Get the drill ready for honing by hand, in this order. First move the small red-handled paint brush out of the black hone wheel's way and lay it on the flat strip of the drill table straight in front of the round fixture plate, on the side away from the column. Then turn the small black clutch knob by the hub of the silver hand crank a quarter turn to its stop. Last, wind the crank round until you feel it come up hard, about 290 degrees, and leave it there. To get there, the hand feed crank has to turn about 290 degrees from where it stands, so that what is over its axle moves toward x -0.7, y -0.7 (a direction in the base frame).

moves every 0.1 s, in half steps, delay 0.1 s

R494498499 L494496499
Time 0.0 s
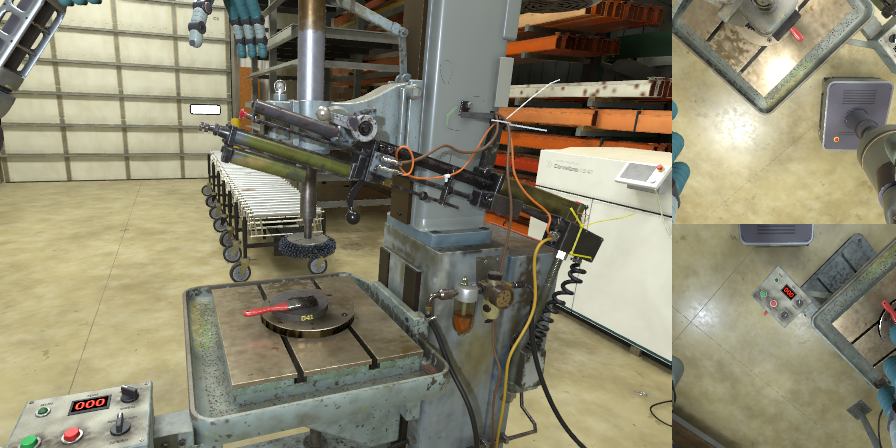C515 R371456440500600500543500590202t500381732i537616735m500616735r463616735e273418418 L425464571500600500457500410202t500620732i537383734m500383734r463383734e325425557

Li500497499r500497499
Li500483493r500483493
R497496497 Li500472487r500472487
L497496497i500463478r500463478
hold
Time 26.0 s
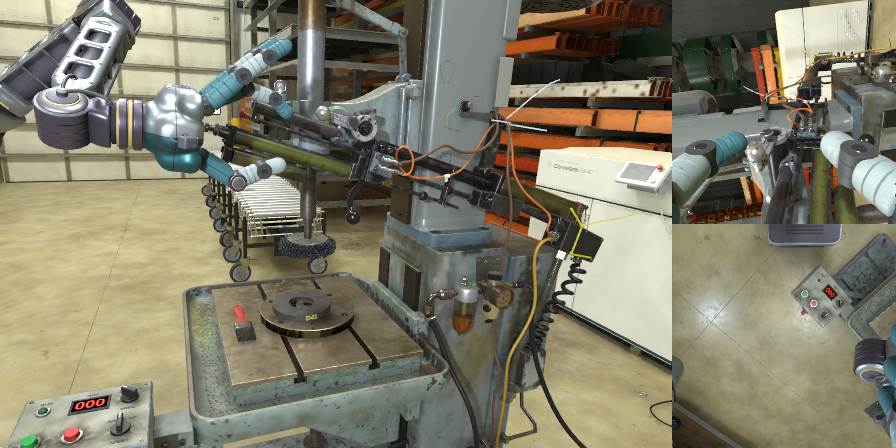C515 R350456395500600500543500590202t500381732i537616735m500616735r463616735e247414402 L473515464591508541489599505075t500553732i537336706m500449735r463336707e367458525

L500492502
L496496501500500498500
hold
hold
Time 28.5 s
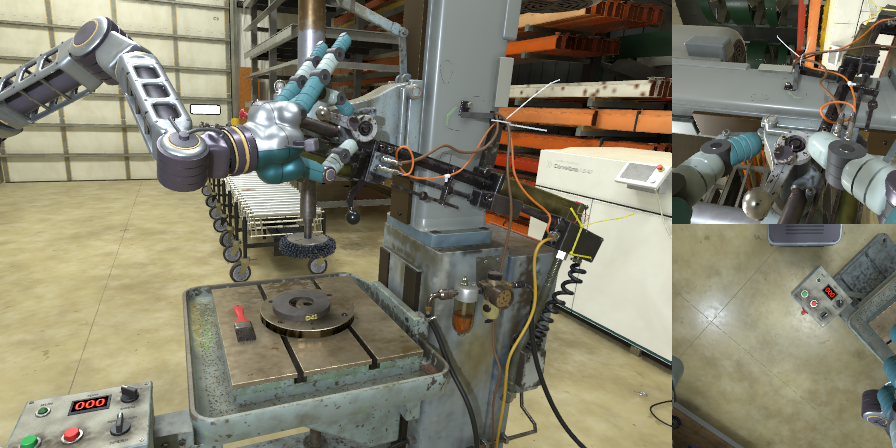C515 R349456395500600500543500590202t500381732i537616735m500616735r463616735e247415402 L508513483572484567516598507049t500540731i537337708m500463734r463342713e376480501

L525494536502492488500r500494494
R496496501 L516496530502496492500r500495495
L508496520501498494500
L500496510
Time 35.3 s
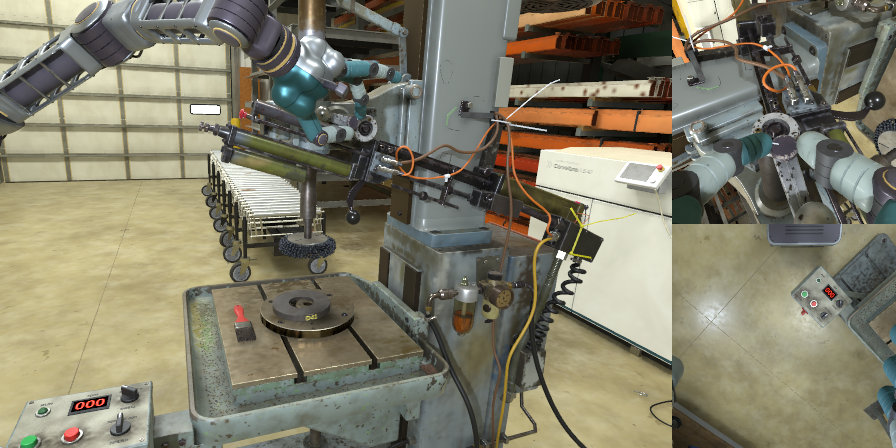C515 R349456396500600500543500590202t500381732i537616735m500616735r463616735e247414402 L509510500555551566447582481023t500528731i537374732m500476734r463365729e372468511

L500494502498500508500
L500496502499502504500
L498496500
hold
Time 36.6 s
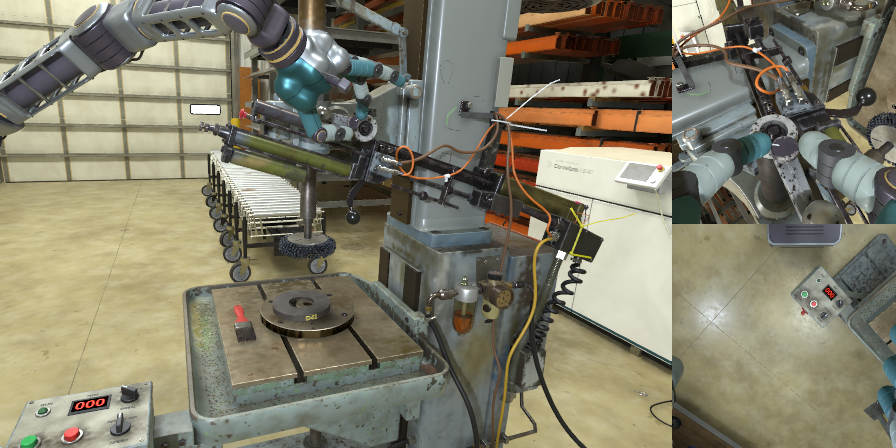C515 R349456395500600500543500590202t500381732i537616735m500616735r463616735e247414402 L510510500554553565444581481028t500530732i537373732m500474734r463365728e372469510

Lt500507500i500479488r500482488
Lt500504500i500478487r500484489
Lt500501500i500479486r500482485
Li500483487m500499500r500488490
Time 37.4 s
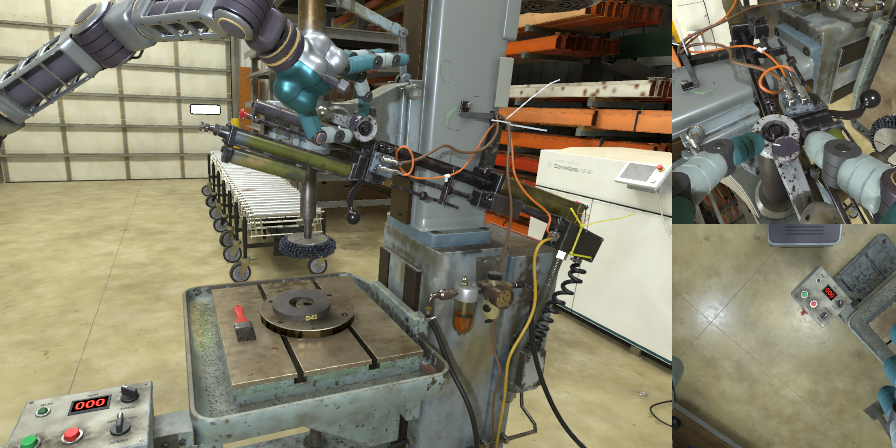C515 R349456395500600500543500590202t500381732i537616735m500616735r463616735e247414402 L509510500557548567449584483040t500536732i537338708m500468734r463340711e372467513

L492502500510500471500
L494502501511500468500i500499499r500497497
L494504501511498466500
L494504499511498468500
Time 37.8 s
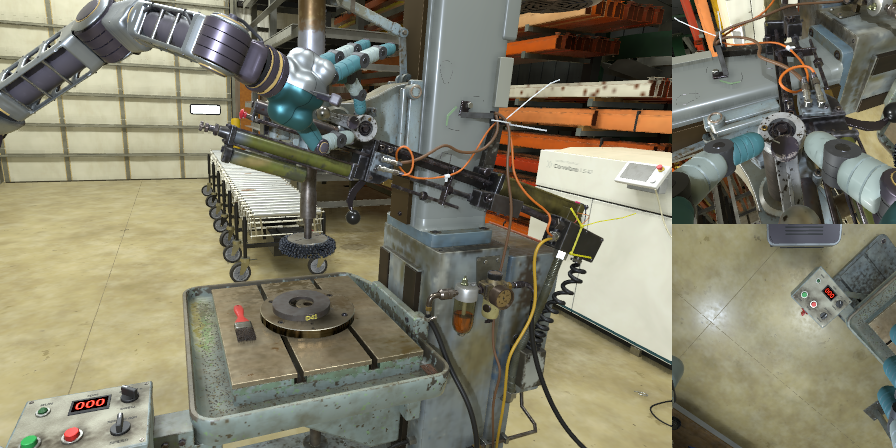C515 R349456395500600500543500590202t500381732i537616735m500616735r463616735e247414402 L509510500566528570471595490040t500536732i537336707m500467734r463336707e371465515

L497504497513500468500
L496502501513500466500
L496504501513500466500
L496506501513498466500e521552476
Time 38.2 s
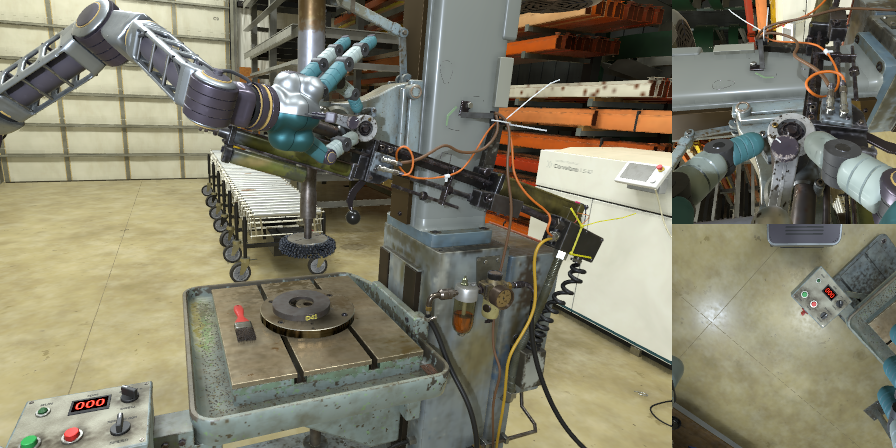C515 R349456395500600500543500590202t500381732i537616735m500616735r463616735e247414402 L509510500570504571496600498040t500536732i537336706m500467734r463336707e373469512

L496506499513498470500
L498506502510500473500
L498500502508500479500
L496500501507498485500
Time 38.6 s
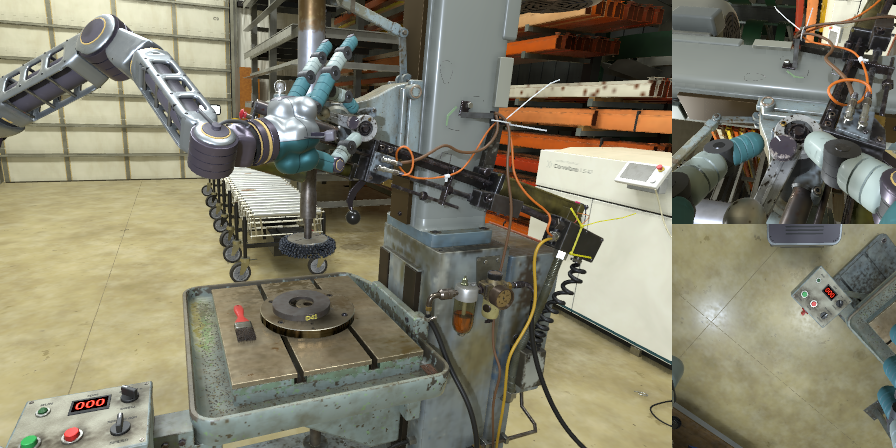C515 R350456395500600500543500590202t500381732i537616735m500616735r463616735e247415402 L509511500569482570519598506040t500536732i537336706m500467734r463336707e376477509

hold
hold
L496494501500500500500
hold
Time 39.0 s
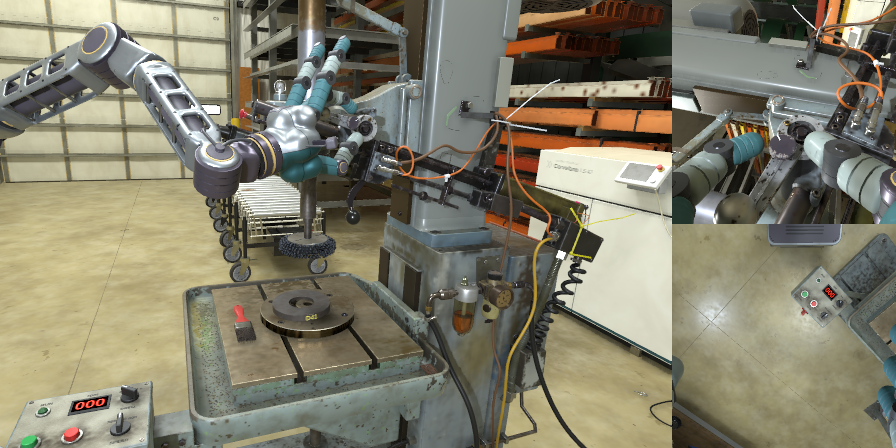C515 R349456395500600500543500590202t500381732i537616735m500616735r463616735e247415402 L509512500567478571522597508040t500536732i537336706m500467734r463336707e377479507

Lt500497500m500502500
Lt500492500m500508500
Lt500496500m500502500
Lt500497499i500502502m500505499r500502502
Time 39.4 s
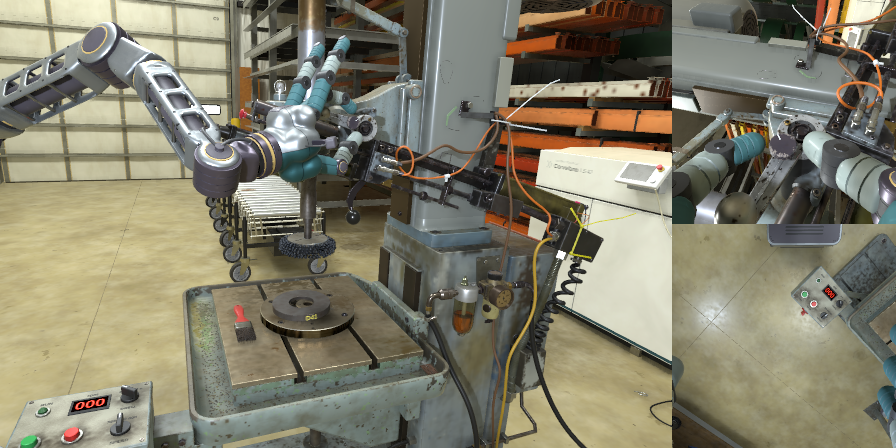C515 R349456395500600500543500590202t500381732i537616735m500616735r463616735e247415402 L508512500567479571522597508032t500531732i537336706m500471734r463336707e377479507

Lt500499500i500500501m500502500r500500499
Lt500496500m500504500r500500499
Lm500499501r500499499
Lt500496500
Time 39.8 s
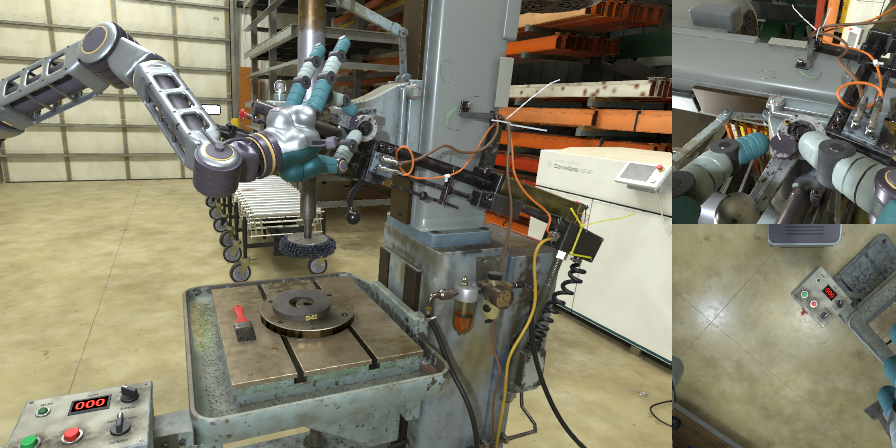C515 R349456395500600500543500590202t500381732i537616735m500616735r463616735e247415402 L508512500567479571522597508027t500528732i537336707m500473735r463336706e377479507

Lt500499500m500504499
Lt500496498i500504503m500510497r500507506
Lt500492497i500509508m500516495r500510508
Lt500491496i500510508m500516494r500510508
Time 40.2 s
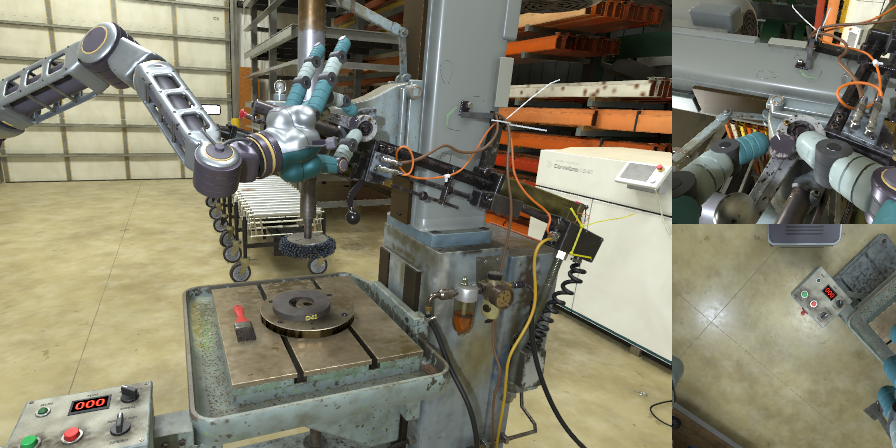C515 R349456395500600500543500590202t500381732i537616735m500616735r463616735e247415402 L508512500567479571522597508024t500527731i537340710m500475734r463341711e377479507

Lt500490497i500510508m500516495r500510508
Li500510508r500510507
Li500510507r500511507
L498494500499500506500i500511507m500516494r500511507
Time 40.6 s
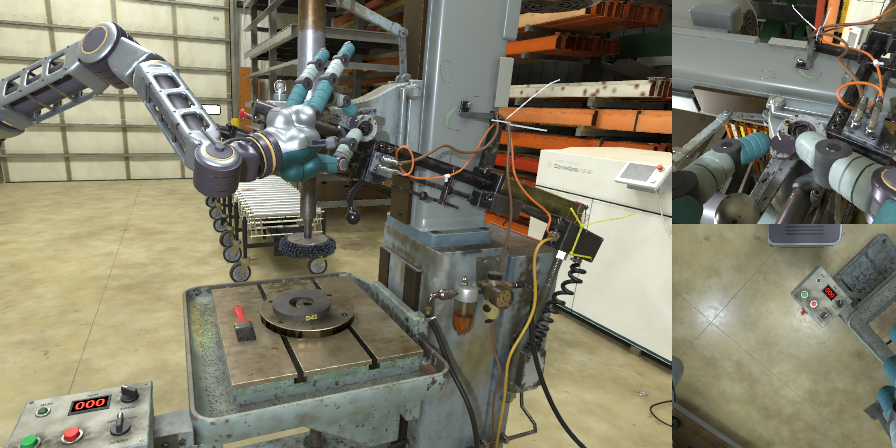C515 R349456395500600500543500590202t500381732i537616735m500616735r463616735e247415402 L508512500567479571522597508023t500526731i537350718m500475735r463352719e377479507

L498492500496500511500i500506504r500511507
L496490501492500519500i500498499r500511506
L496490501491500525500r500511506
L498488502490500529500r500511506
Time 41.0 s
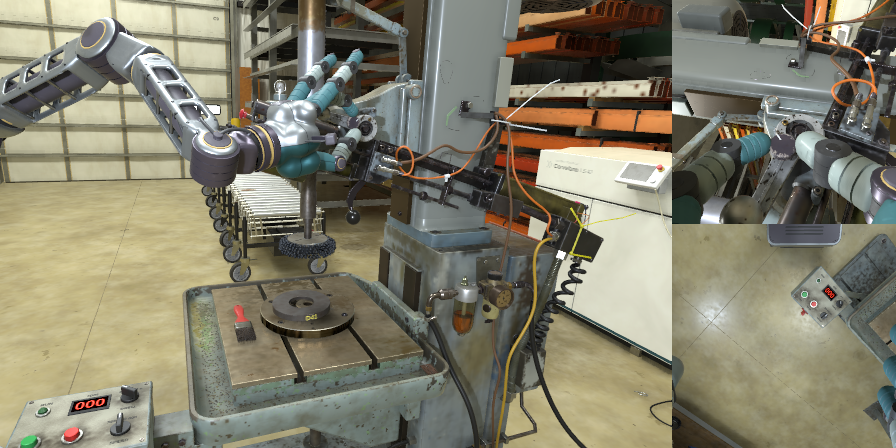C515 R349456395500600500543500590202t500381732i537616735m500616735r463616735e247415402 L508511500569488571512599505023t500526731i537362727m500475734r463366727e375474510

L498488502487500530500
L498488502487500530500
L500488502487500530500
L500488502487500530500
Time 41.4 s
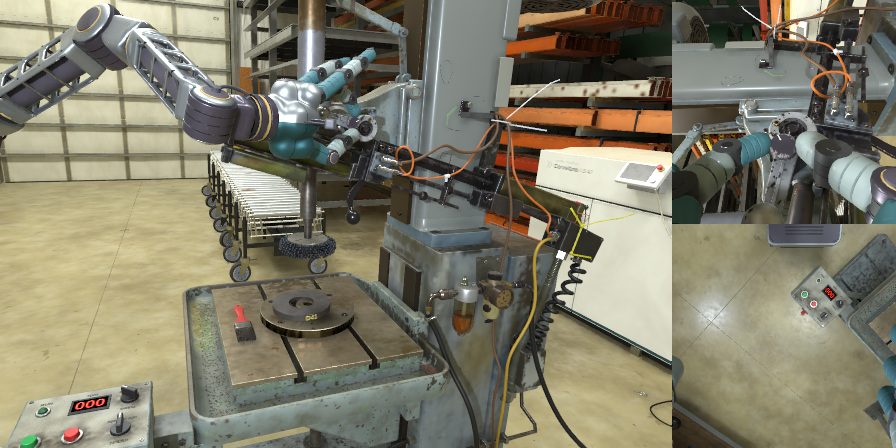C515 R349456395500600500543500590202t500381732i537616735m500616735r463616735e247415402 L508511500569509572490599497023t500527732i537359725m500475734r463374732e372467513

L500488502489502530500
L500490502490502529500
L500490502490500527500
L502490502491500525500
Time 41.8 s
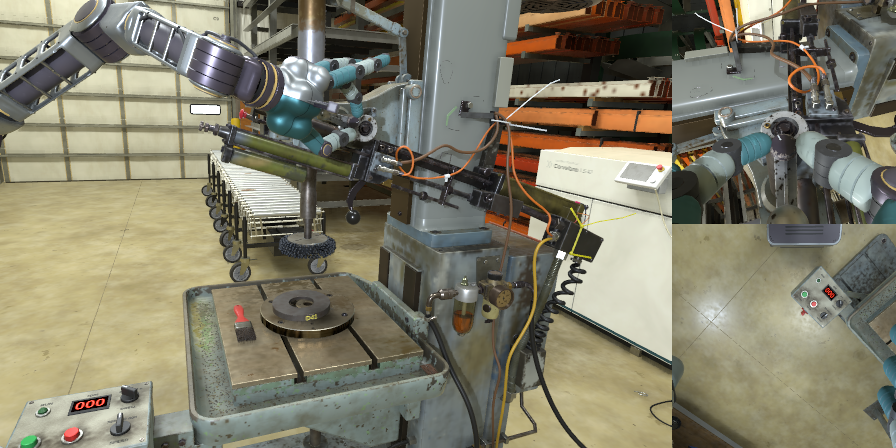C515 R349456395500600500543500590202t500381732i537616735m500616735r463616735e247415402 L509510500565530570468594489023t500527732i537359725m500475734r463375732e370465514

L502490500492500521500
L502490502492500517500
L502492502495502515500
L502494502495502513500m500514495r500501500
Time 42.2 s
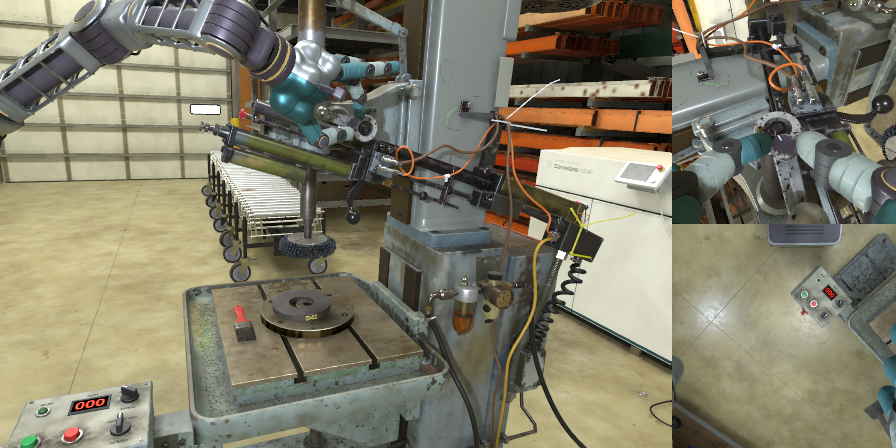C515 R349456395500600500543500590202t500381732i537616735m500616735r463616735e247415402 L509510500558545568453587483023t500527732i537359725m500476734r463375732e371467512

L500494502496502511500
hold
L498496502500500500500
L498496502
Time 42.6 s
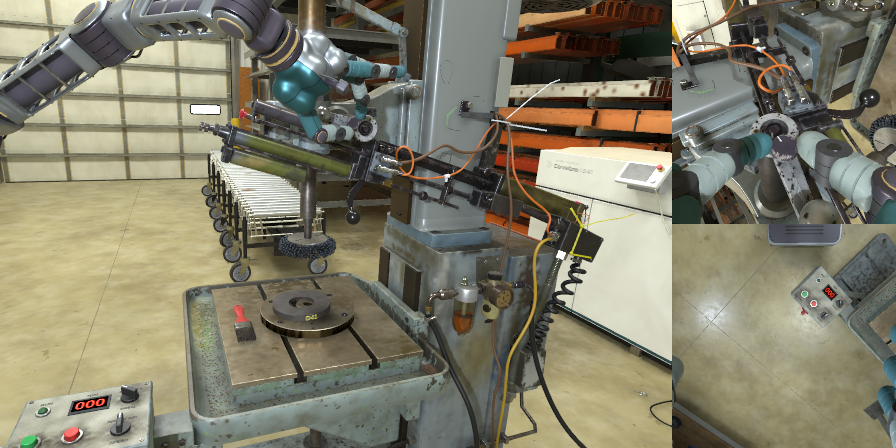C515 R349456395500600500543500590202t500381732i537616735m500616735r463616735e247415402 L509510500555551566446582481023t500528732i537359725m500476734r463376732e371468511

hold
Lt500492497m500510497
Lt500497499m500503499
Lt500501500i500499500m500499500
Lt500501500i500499500
Lt500502500i500499500m500498500
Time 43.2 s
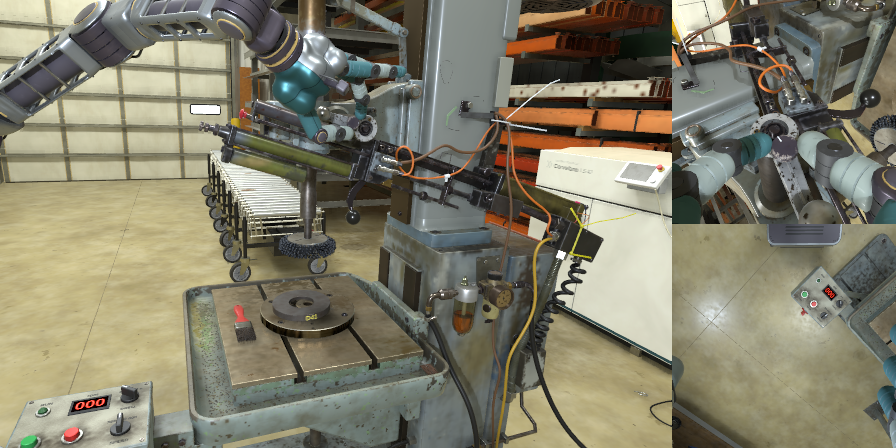C515 R349456395500600500543500590202t500381732i537616735m500616735r463616735e247415402 L509510500556551566447583481026t500529732i537359725m500475734r463376732e372468511

Lt500502500m500498500
Lt500506500i500496497m500494500r500493497
Lt500508499i500486490m500493500r500478488
Lt500506500i500483487m500494501r500474485
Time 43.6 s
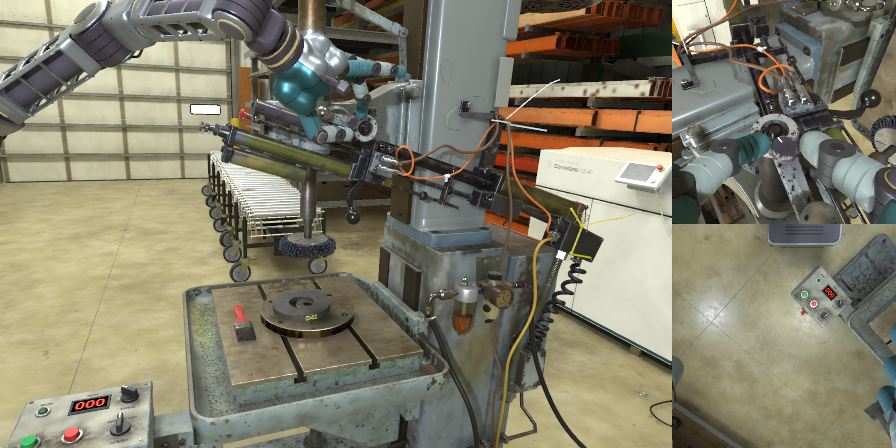C515 R349456395500600500543500590202t500381732i537616735m500616735r463616735e247415402 L509510500556551566447583481036t500534732i537354721m500470734r463368729e372468511

Lt500503500i500486489m500496501r500476485
Li500490491r500481486
Li500493494r500487490
Lm500499500r500492493
